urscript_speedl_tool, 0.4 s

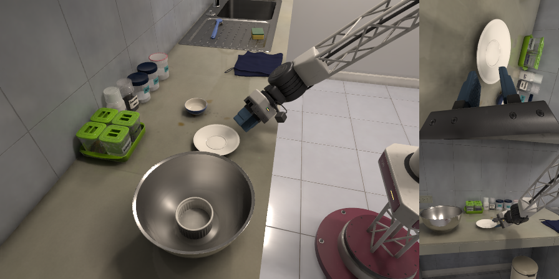R 93 536 657, -74 58 -34, -52 -82 -24, 34. Camera 592, -2 68 74, 100 2 0

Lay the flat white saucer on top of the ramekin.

speedl(in_tool([0.000, -0.015, 0.072, 0.00, 0.00, 0.00]), a=5)
rq_move(163)
